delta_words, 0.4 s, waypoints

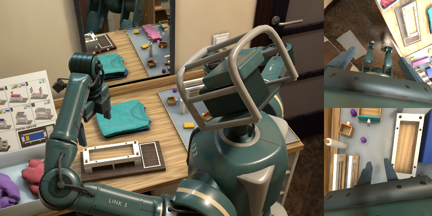R 248 1105 1417, 33 91 24, 59 0 -81, 30. L -196 770 814, 0 100 0, 45 0 89, 110. Base. Camera 1205, -1 65 76, 100 1 0

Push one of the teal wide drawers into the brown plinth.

R right 102 down 19 away 88 tipaway 3 cw 18 tipright 6 L right 0 B500500500
